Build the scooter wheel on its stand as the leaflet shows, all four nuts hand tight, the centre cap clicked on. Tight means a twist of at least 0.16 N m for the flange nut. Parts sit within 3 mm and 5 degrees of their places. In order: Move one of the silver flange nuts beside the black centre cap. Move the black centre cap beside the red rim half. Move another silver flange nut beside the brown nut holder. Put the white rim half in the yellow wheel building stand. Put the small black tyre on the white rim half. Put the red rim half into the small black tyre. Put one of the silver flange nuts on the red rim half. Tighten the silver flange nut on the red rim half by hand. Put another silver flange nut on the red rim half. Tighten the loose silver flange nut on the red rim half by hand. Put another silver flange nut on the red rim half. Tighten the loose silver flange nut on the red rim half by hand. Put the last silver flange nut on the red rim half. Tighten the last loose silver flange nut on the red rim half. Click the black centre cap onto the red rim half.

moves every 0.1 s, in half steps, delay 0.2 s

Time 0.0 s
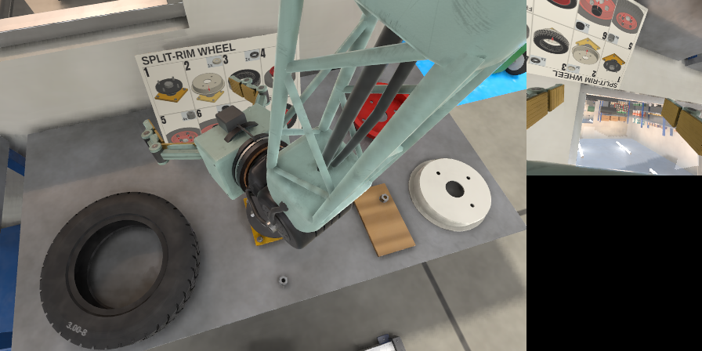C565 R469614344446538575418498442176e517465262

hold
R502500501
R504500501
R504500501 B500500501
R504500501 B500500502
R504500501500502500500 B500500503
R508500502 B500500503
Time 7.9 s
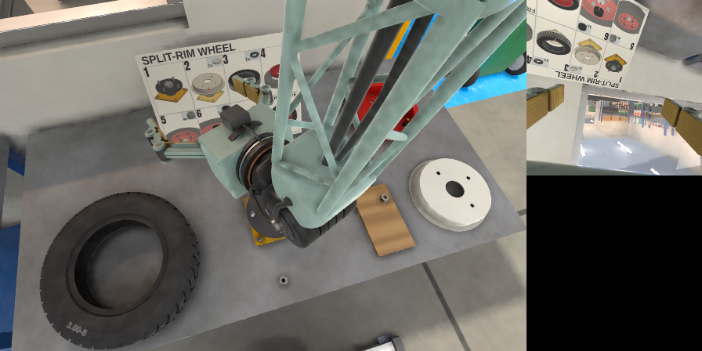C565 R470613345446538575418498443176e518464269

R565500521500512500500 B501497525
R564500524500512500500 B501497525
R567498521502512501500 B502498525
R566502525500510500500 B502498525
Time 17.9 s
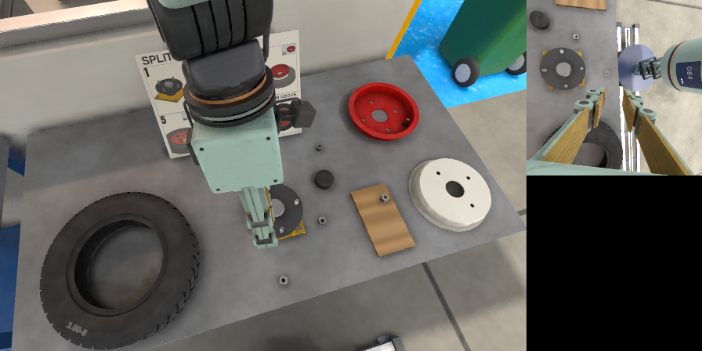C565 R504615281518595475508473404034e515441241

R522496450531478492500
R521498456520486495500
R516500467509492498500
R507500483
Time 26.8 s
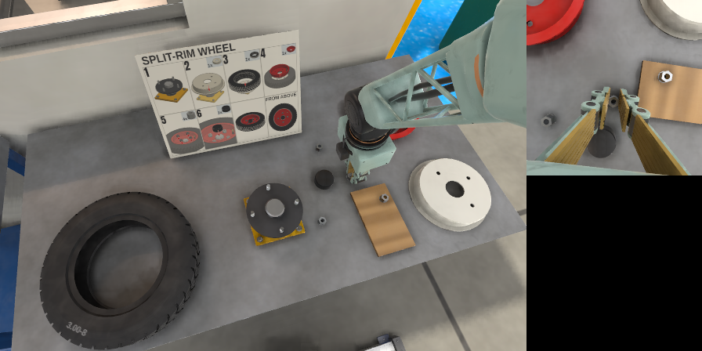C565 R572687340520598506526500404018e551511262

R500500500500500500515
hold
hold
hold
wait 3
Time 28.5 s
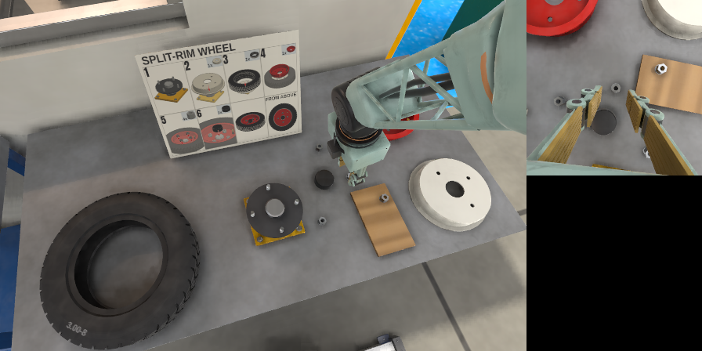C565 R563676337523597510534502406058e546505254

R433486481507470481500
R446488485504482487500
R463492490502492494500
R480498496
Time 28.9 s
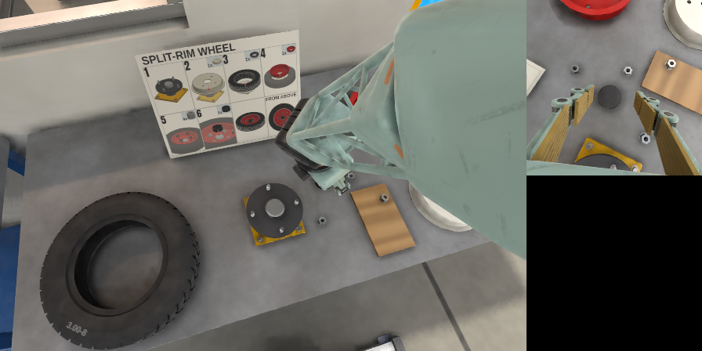C565 R547673333534591524556501417082e532500246

R495500496498500501500
hold
hold
R506518508
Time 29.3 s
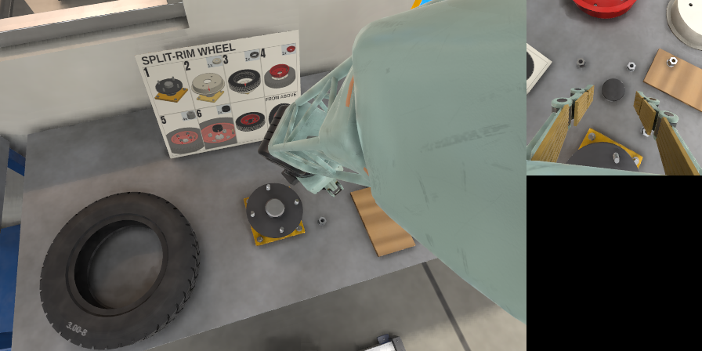C565 R544672332535590525558500418082e528499244

R513536514
R517546515
R515540513
R512532510
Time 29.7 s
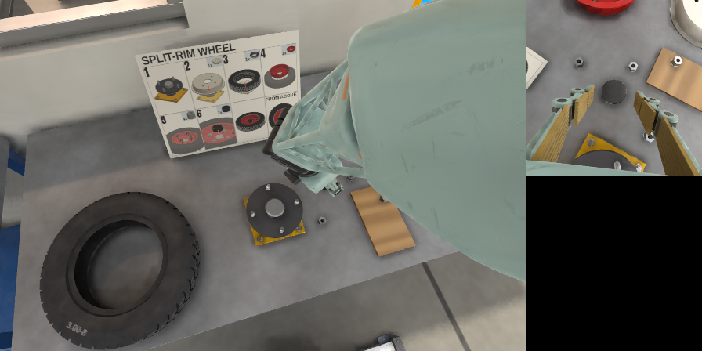C565 R546678334535591524558499418082e528502248

R509524507
R507516504
R507516506
R503508503
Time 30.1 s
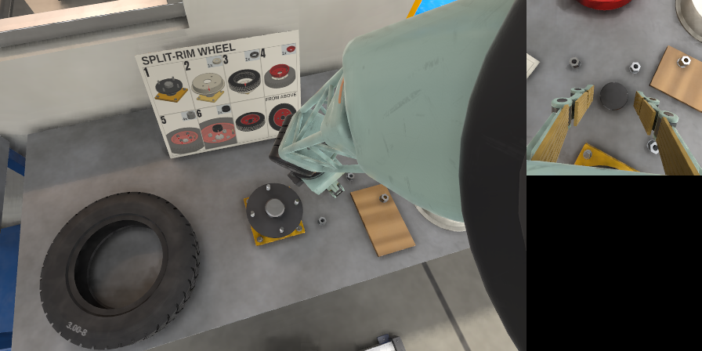C565 R548684336534591524558500418082e529506254

hold
hold
R500500500500500500460
R500500500500500500460
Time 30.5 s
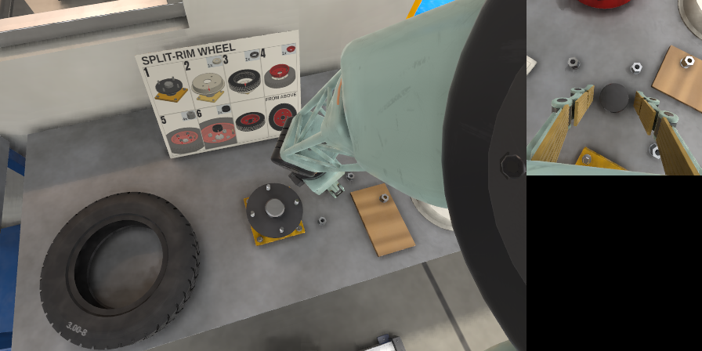C565 R549686337534591524558500418082e529508256

R500500500500500500460
hold
R500500500500500500469
hold
hold
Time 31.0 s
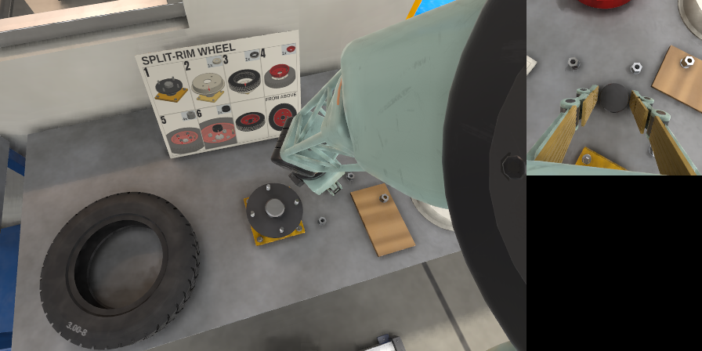C565 R549686337534591524558500418057e529508256

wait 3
R499488498
R497476497
R498468501
R506472510
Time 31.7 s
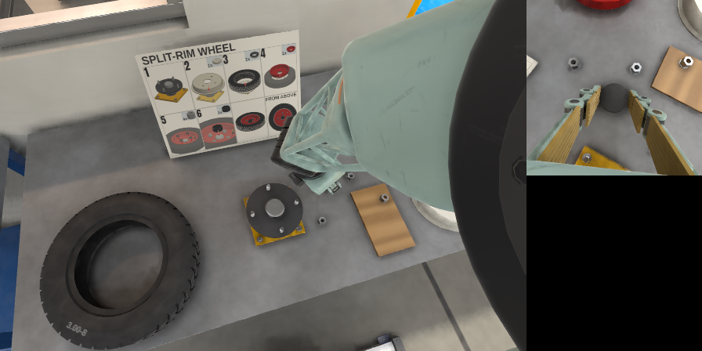C565 R548684336534591524558500418055e529507255

R528482533
R548490557
R562498576
R567500579
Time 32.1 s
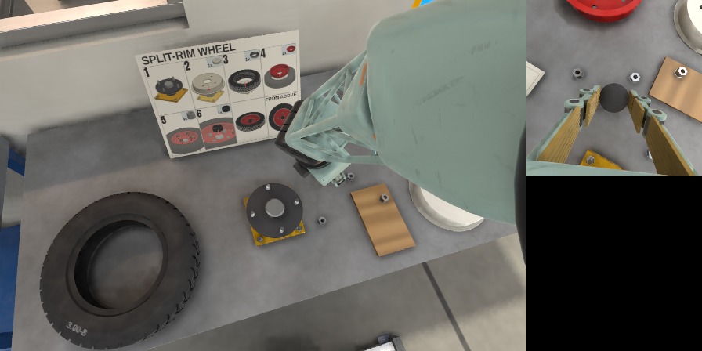C565 R552679341534591524558499418055e531505253

R564504574
R553508561
R535518539
R516528517
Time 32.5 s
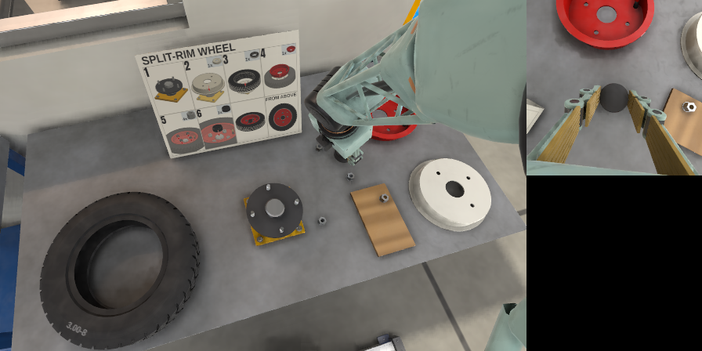C565 R566680357533592522557499418055e540511261

R504526507
R499520502
R498512499
hold
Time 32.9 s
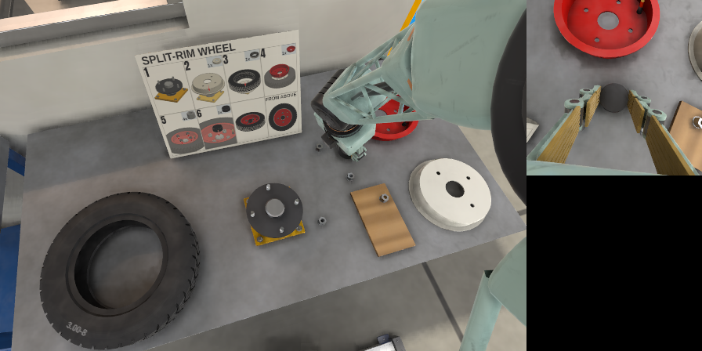C565 R569685361534591524558500418055e542515266

hold
hold
R501500498500500500520
R500500500
hold
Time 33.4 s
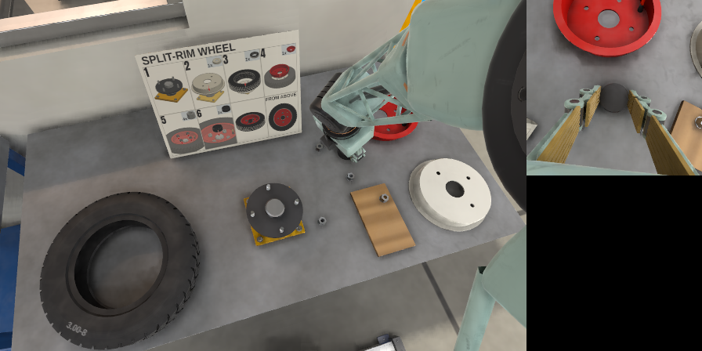C565 R569686361534591524558500418055e542516267

hold
hold
hold
hold
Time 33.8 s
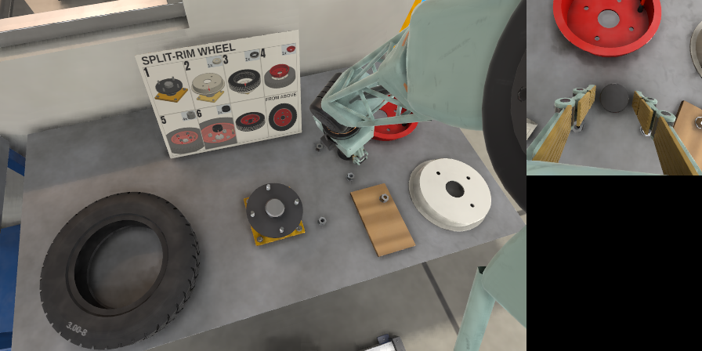C565 R569686361535591524558500418075e542516267

hold
R494474492
R485452481500500500460
R473452455500500500460
R466474430498500499460
R459486409498500499460
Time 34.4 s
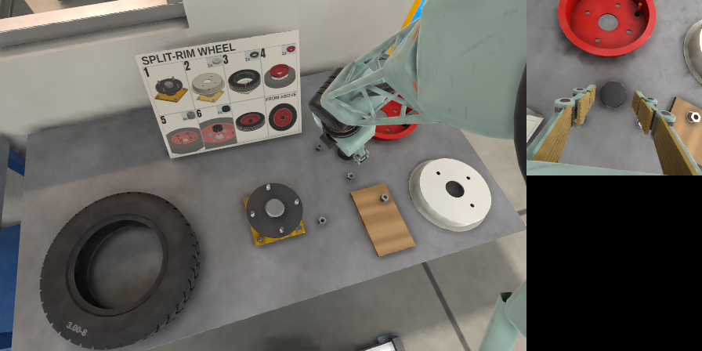C565 R567679358534591525558500419076e541512263

R454492400
R452496397
R454494398
R454496398
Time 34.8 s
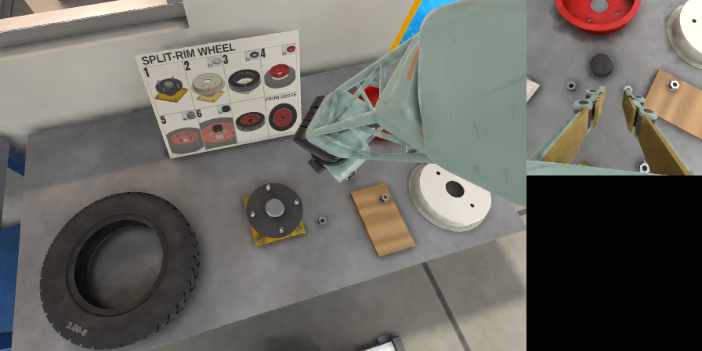C565 R557676338535590526558501419034e536503251

R455496396496502501500
R457496403
R461496410
R468500429
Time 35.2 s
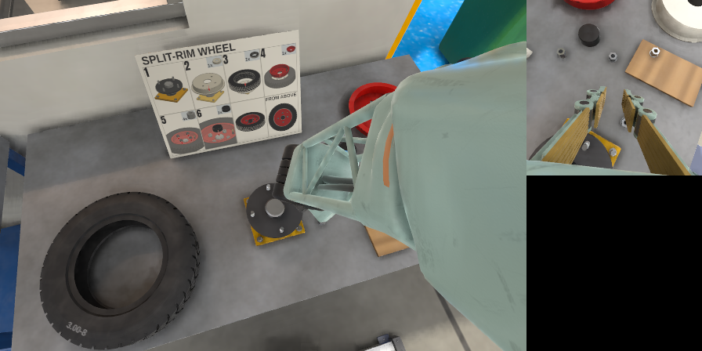C565 R547674316535590527559501419034e530496239

R481500451
R493504475
R498502491
R500504500
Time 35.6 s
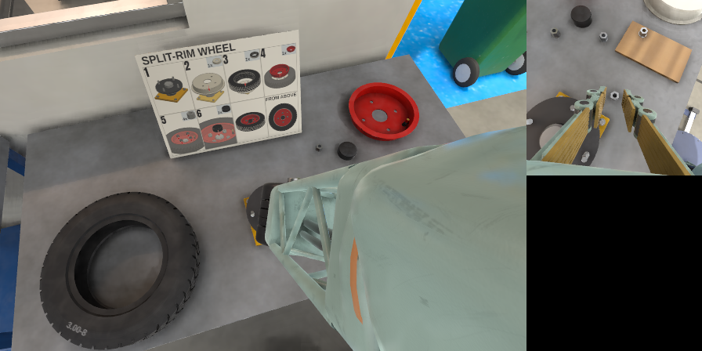C565 R541673303535590526558501419034e525492230

hold
hold
hold
R509524507
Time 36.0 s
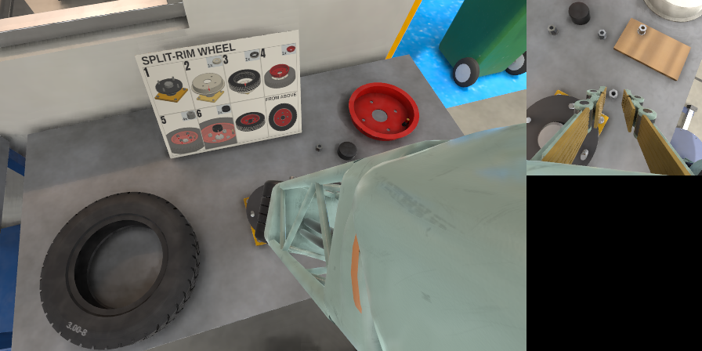C565 R541674303535591524558500418034e525492230

R515546513
R517550515
R514536508
R510528507
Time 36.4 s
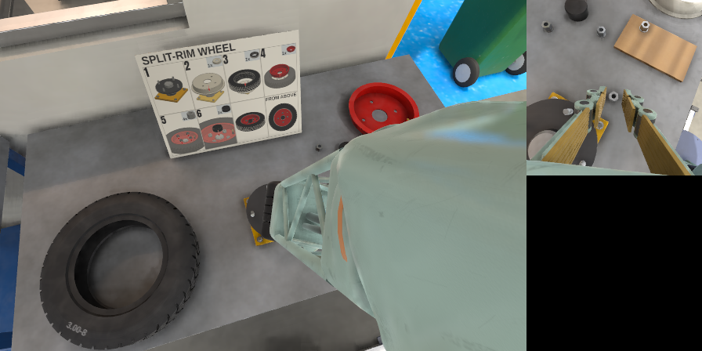C565 R543680304535591524558499418034e525495236

R507522506
R503510503
hold
hold
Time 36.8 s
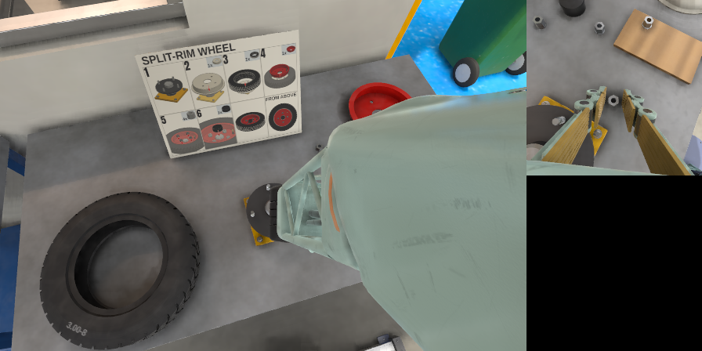C565 R545686306535591524558499418034e525499243

R500500500500500500475
hold
hold
hold
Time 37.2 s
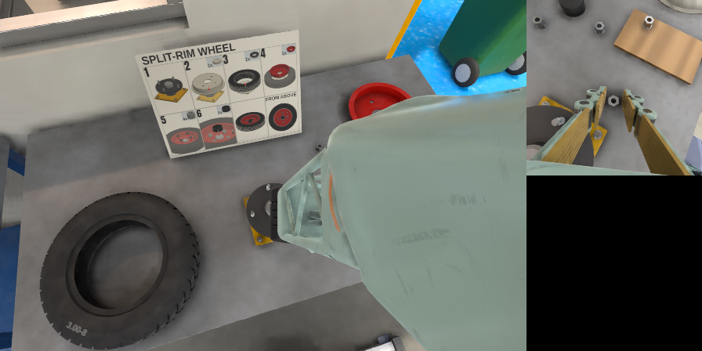C565 R545686306535591524558500418033e525499244

hold
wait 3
R498488499
R497476497
R498468499
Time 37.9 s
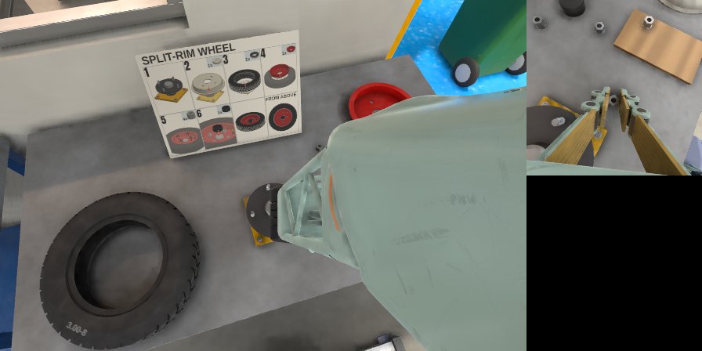C565 R545686306535591524558500418018e525499244

R506470508
R531482532
R555492555
R572498570
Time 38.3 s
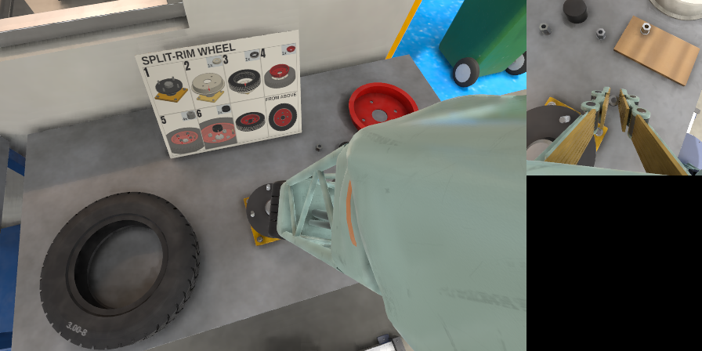C565 R545680306535591524558500419018e527496238

R575496573
R576498576
R576498576
R578496576
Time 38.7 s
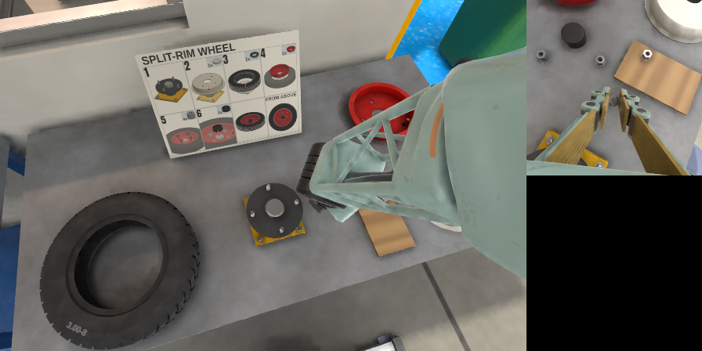C565 R559679320534592522558499418018e537498244

R578498576
R570502570
R558508558
R537516538
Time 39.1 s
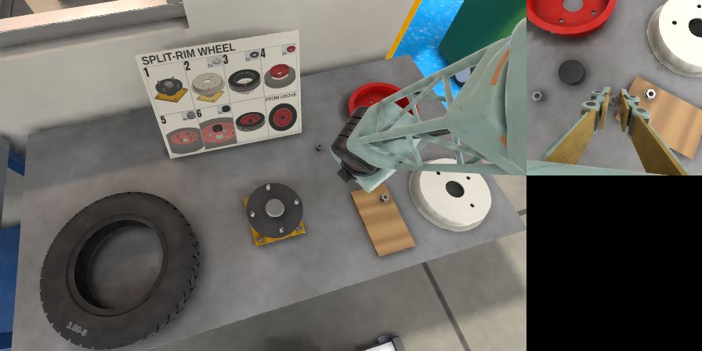C565 R576679336534592522558499418018e547503252

R518526518
R504526507
R499520502
R498512499
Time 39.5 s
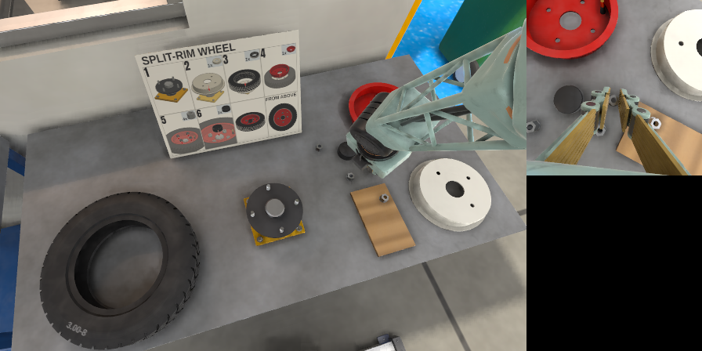C565 R585683345534591523558499418018e552509258

hold
hold
hold
R500500500500500500515
